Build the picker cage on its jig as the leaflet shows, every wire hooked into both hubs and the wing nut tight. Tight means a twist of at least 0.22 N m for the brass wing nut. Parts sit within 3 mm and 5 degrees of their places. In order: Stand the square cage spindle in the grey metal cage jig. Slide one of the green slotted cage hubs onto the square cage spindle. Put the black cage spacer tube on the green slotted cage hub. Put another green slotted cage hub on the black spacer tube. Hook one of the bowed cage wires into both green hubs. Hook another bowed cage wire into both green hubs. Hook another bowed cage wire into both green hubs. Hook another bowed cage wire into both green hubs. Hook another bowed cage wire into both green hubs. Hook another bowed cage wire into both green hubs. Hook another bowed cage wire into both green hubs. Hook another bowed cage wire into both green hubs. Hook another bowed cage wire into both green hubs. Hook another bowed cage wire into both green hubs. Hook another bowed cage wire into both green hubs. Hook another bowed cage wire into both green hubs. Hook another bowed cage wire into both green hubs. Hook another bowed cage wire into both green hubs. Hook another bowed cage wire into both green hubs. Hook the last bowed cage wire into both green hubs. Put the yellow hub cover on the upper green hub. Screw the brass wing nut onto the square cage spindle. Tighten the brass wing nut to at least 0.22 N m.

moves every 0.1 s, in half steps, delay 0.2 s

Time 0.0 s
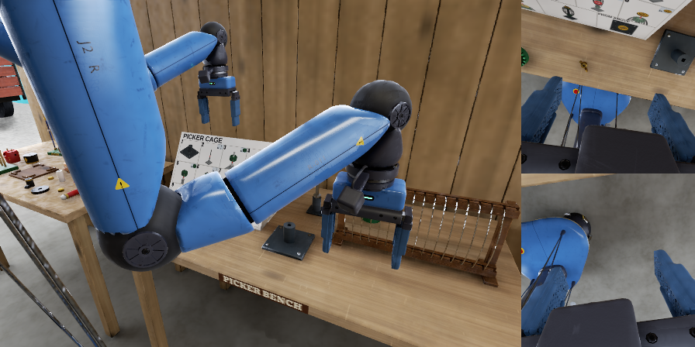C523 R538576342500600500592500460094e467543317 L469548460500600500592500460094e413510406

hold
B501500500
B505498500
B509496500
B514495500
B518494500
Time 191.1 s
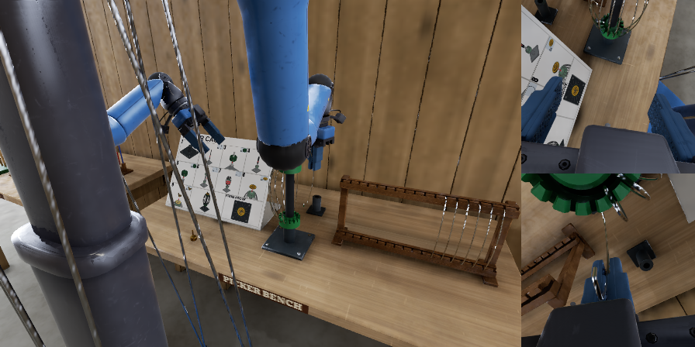C523 R537582448500600500435500576006e510539376 L464564452564574479469500405094e400539391

R479502483
R487502488
hold
R498500499
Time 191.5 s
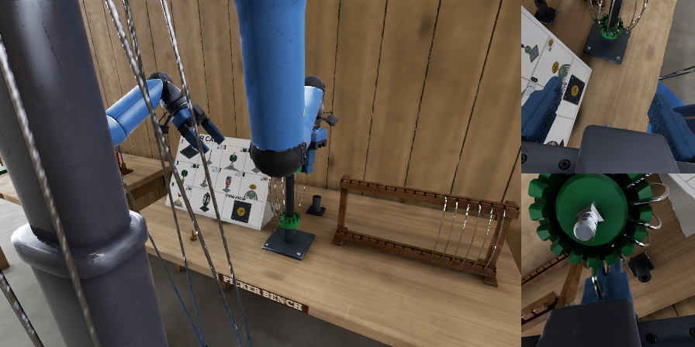C523 R532582444500600500434500575006e507540370 L464563451564574479469500405094e400539391

hold
hold
R498502499
R496504500501502498500
R496506500
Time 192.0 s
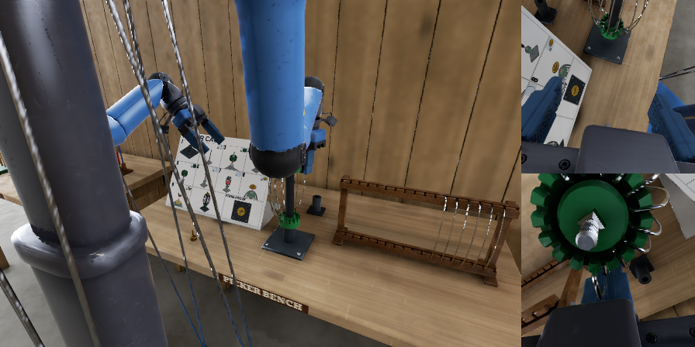C523 R531582443500600500434500575006e507540369 L464563451564574479469500405094e400539391

R498508499
R498510499
R500510500
R500510500
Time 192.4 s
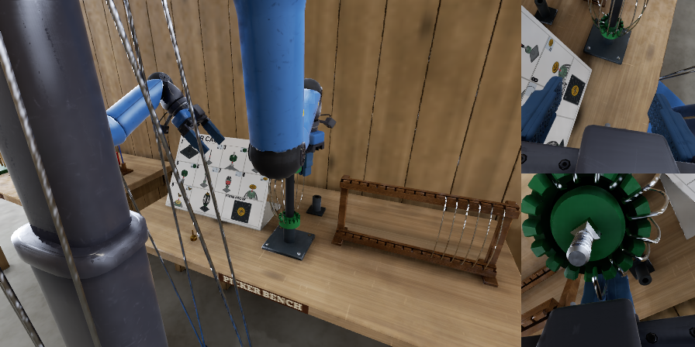C523 R530584443500600500435500576006e506540368 L464563451564574479469500405094e400539391

R501510498502500501500
R500508500
R500508500
R500506500
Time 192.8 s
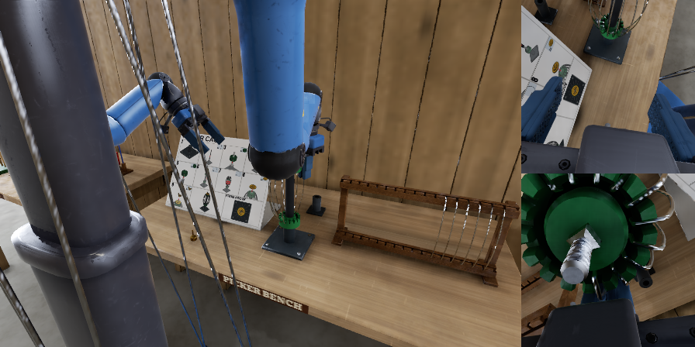C523 R531586443500600501435499576006e506540368 L464563451564574479469500405094e400539391

R500506500
R500504500
R500504500
hold
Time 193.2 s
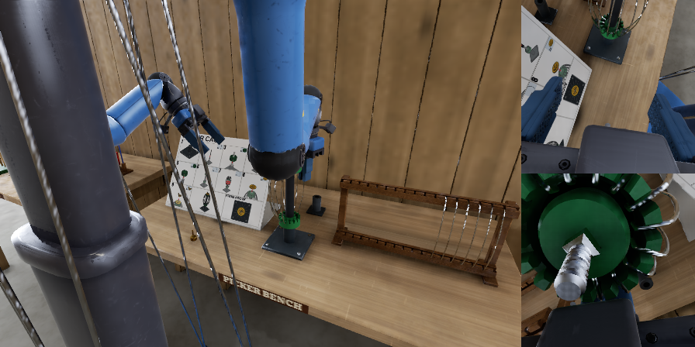C523 R531588443500600501435499576006e506540368 L464563451564574479469500405094e400539391

hold
R500502500500500500514
R500502500500500500504
hold
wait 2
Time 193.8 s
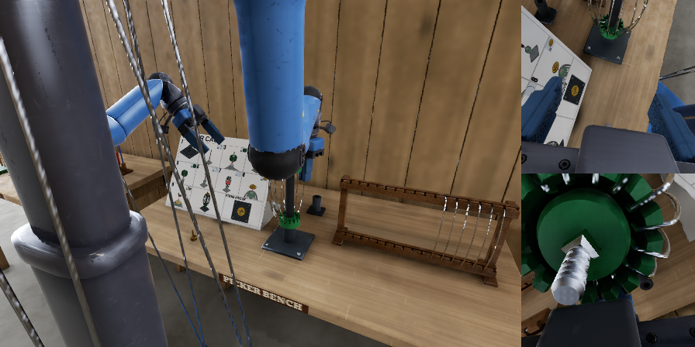C523 R531588444500600501435499576006e506540368 L464563451564574479469500405094e400539391

hold
R500498500
R507494505
R514492512
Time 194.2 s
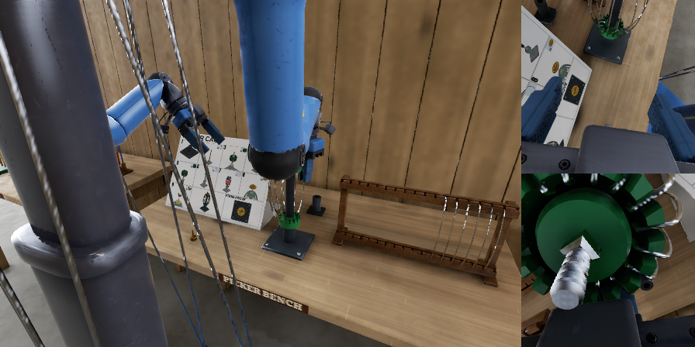C523 R531589444500600501435499576009e506540368 L464563451564574479469500405094e400539391

R519490518
R520490519
R523488518498500499500
R525488514
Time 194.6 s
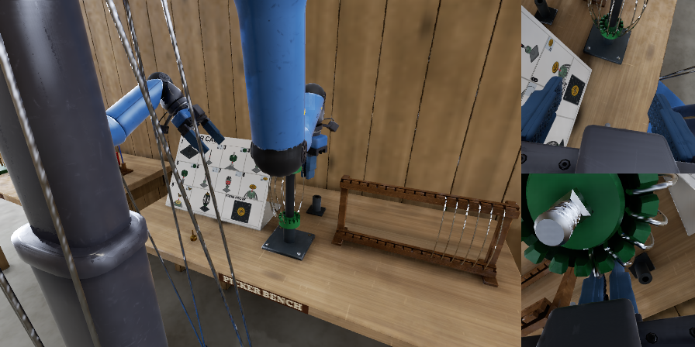C523 R534587447500600501435499576009e507539371 L464563451564574479469500405094e400539391

R525492501500508500500
R527494487500520500500
R527496476500528500500
R524500467500532500500
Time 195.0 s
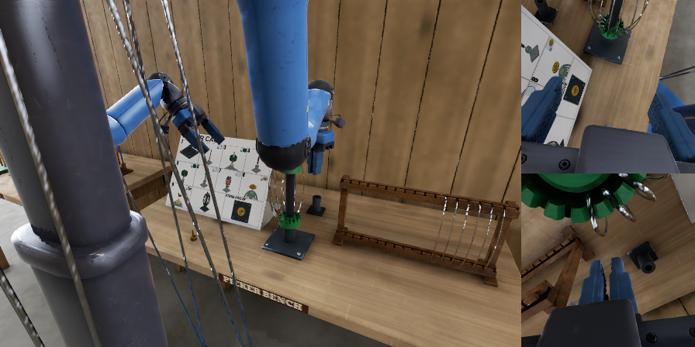C523 R539585448500600500439500579009e510539375 L464563452564574479469500405094e400539391

R518500460500534500500
R515500457500536500500
R512500455500536500500
R508498454500536500500
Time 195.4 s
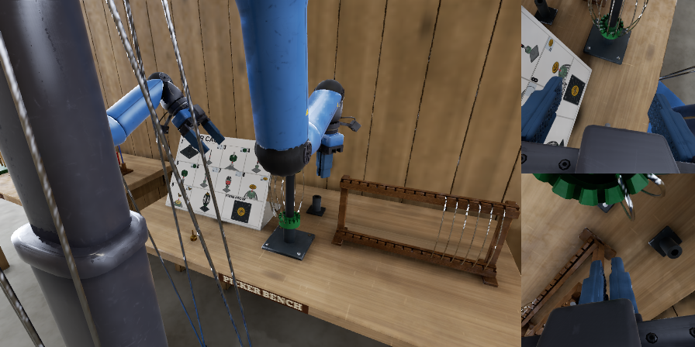C523 R544585440500600500460500592009e509539371 L464563451564574479469500405094e400539391

R503498454498536499500
R501500455498536499500
R497500454500536500500
R495500453500536500500
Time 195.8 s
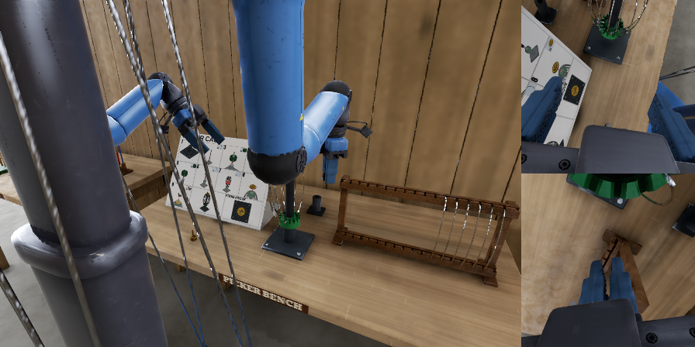C523 R546584430500600500488500599009e506540364 L464563451564574479469500405094e400539391

R503502460500536500500
R513504467498536499500
R526506472498536499500
R536506475500536500500
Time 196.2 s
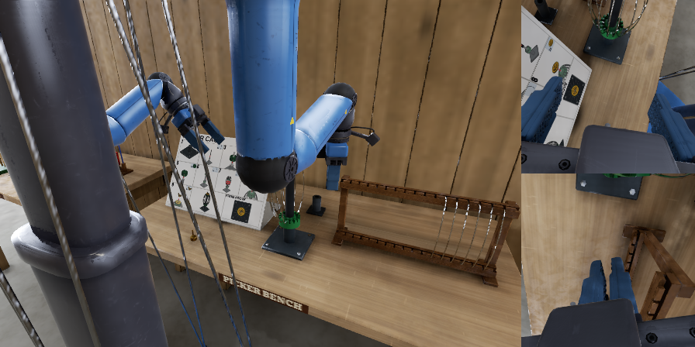C523 R546585421500600501516500599009e501540356 L464563451564574479469500405094e400539391

R539508477500536500500
R539508477500534500500
R538506476500536500500
R538504476498536499500
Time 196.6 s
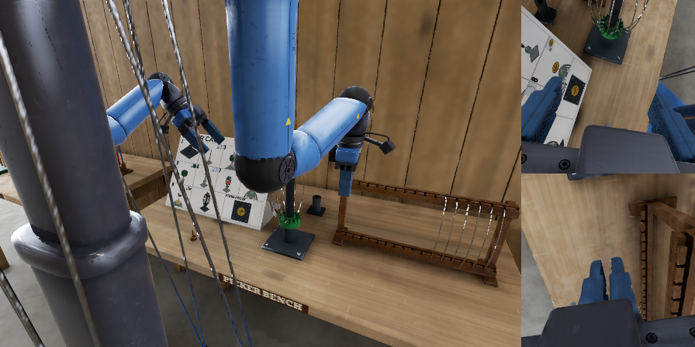C523 R554586415500600500543500590009e501540356 L464563451564574479469500405094e400539391

R540504475498536499500
R540506475500536500500
R538508476500536500500
R538508476499536497500
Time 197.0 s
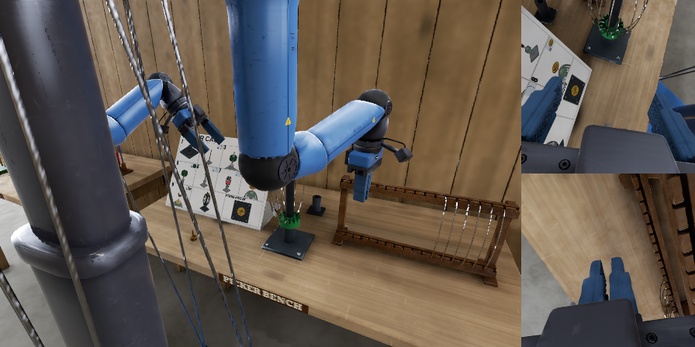C523 R563588410499600500566500575009e502540358 L464563451564574479469500405094e400539391

R539508477499536497500
R539510477500536500500
R539512479500536500500
R541512484500536500500
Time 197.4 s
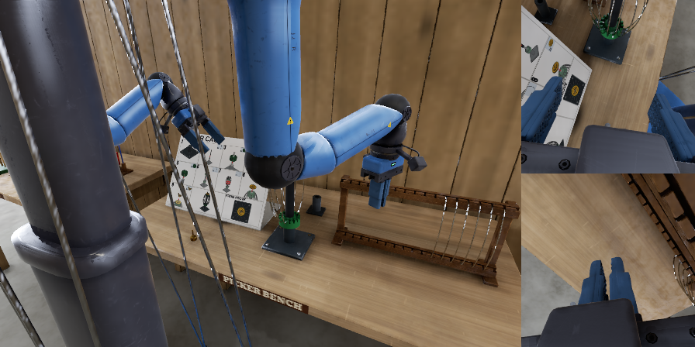C523 R571590404500600500585500553009e505540360 L464563451564574479469500405094e400539391

R541512484498534499500
R542512482498534499500
R542512480500536500500
R542510480501536498500
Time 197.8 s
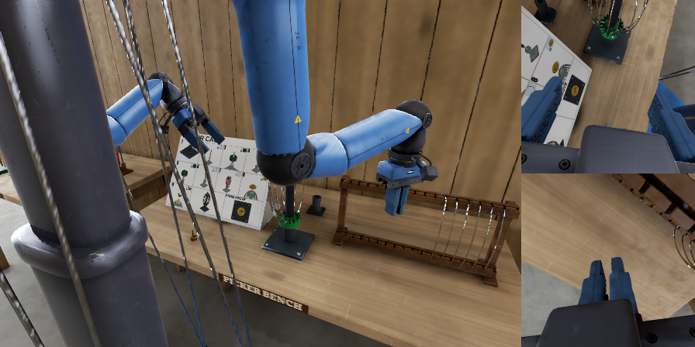C523 R580593400500600500596500528009e509540363 L464563451564574479469500405094e400539391

R540510481500536500500
R542508482500536500500
R542510482498536499500
R540512481498536499500
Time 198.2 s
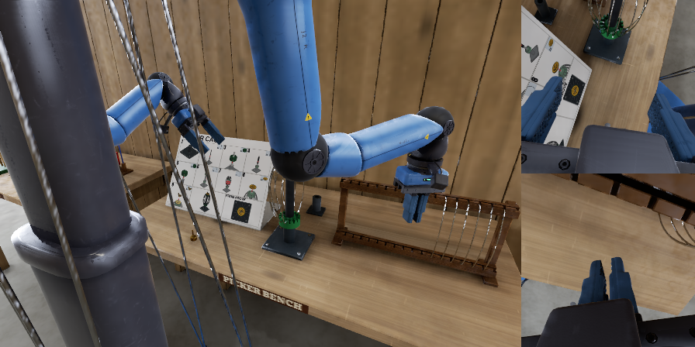C523 R590595396499600501600501500009e516539365 L464563451564574479469500405094e400539391

R539510483501536498500
R537510483501536498500
R534510486500532500500
R532510491500526500500
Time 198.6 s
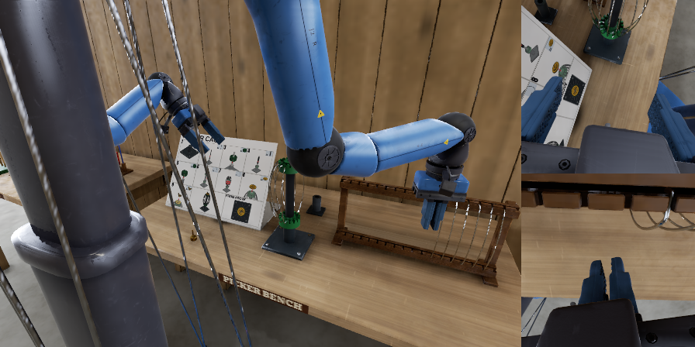C523 R599598392500600500596500472009e522538366 L464563451564574479469500405094e400539391

R526512504500518500500
R521514517500510500500
R515514521
R513510522
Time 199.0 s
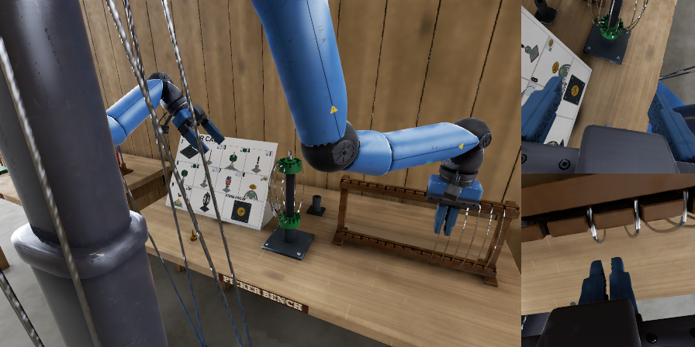C523 R605601392500600500590501456009e529536367 L464563451564574479469500405094e400539391

R508508518
R506506513
R504504510
R504502510
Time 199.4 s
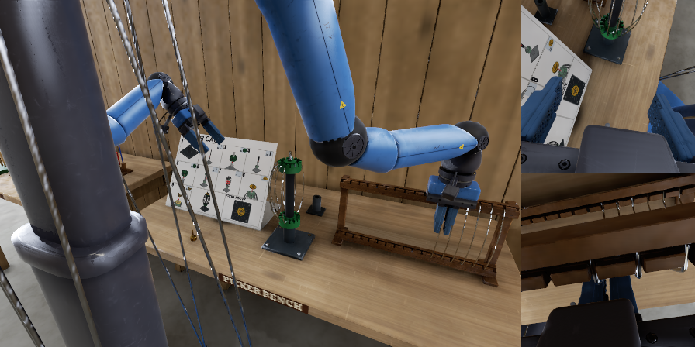C523 R608603396500600500589500455009e533535370 L464563451564574479469500405094e400539391

hold
hold
hold
R500500500500500500491
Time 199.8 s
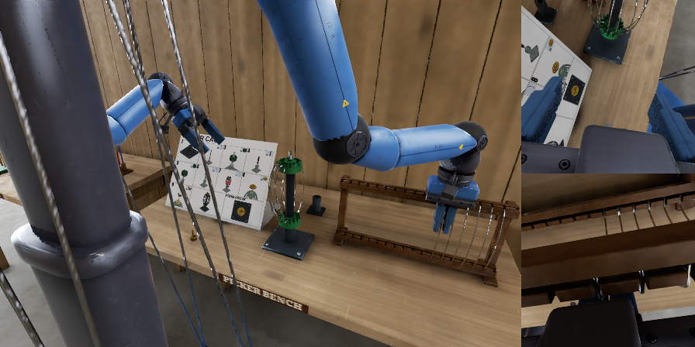C523 R609604398500600500589500455009e534534371 L464563451564574479469500405094e400539391

R502500501
hold
hold
hold
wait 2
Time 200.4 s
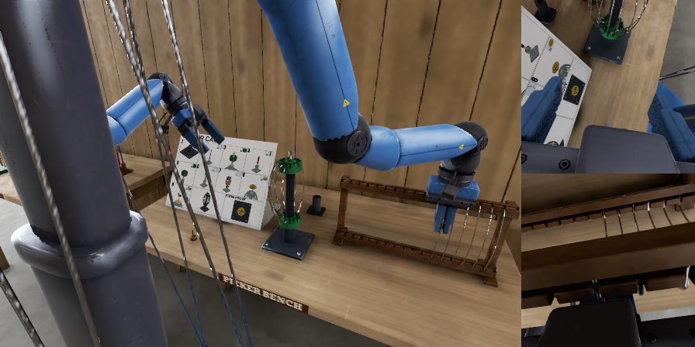C523 R609604398500600500589500455006e535534371 L464563451564574479469500405094e400539391

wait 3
R500494500
R500486500
R500482500
R500482500
R500482500
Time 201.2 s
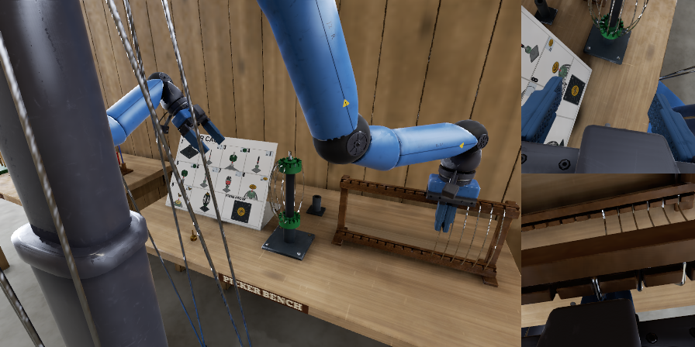C523 R609602398500600500589500455006e534534371 L464563451564574479469500405094e400539391

R501482498
R499484493
R492488482
R483490474500498500500
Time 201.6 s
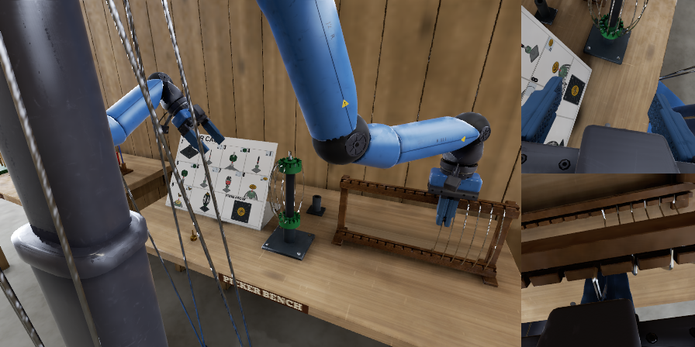C523 R609598398500600500589500455006e534534371 L464563451564574479469500405094e400539391

R473492470500492500500
R466492482500482500500
R462492504500472500500
R458490518498466499500
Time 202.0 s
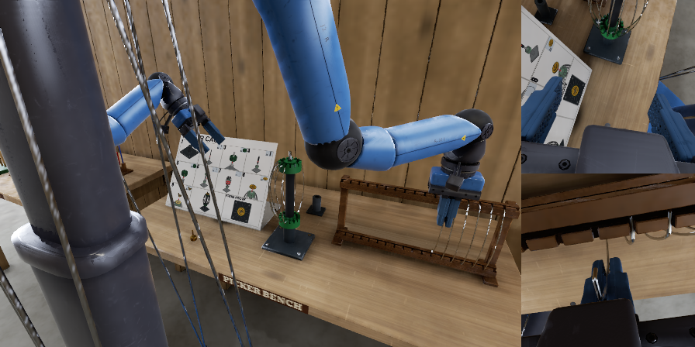C523 R606596393500600500591500458006e529536368 L464563451564574479469500405094e400539391

R460488520500464500500
R459490522500464500500
R458490520499464502500
R458490520499464502500
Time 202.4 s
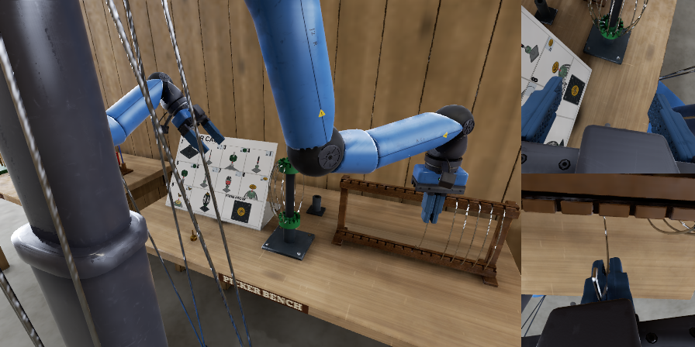C523 R597594395500600500598500481006e522538367 L464563451564574479469500405094e400539391

R458490520502464501500
R458488520502464501500
R460486520500464500500
R458488520500464500500
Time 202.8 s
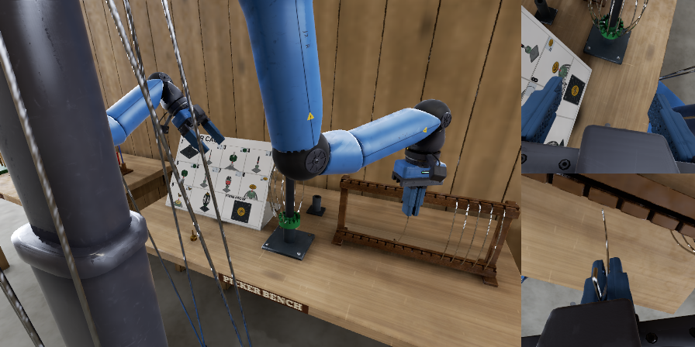C523 R587592400500600500600500509006e515539365 L464563451564574479469500405094e400539391

R458490520500464500500
R458490518500464500500
R460488519500464500500
R458488518499464502500
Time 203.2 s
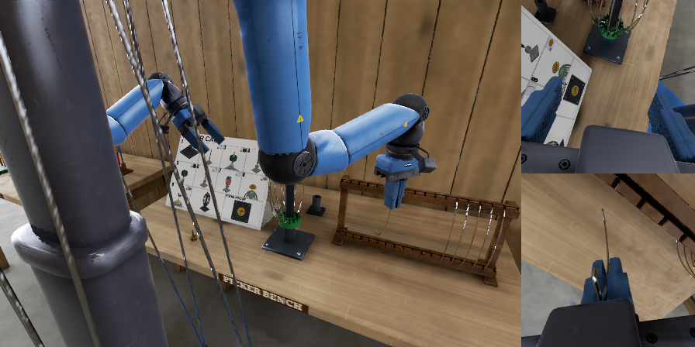C523 R578589404500600500593500537006e510540363 L464563451564574479469500405094e400539391

R460490520501464503500
R458492524502464501500
R460492525500466500500
R462492526500464500500
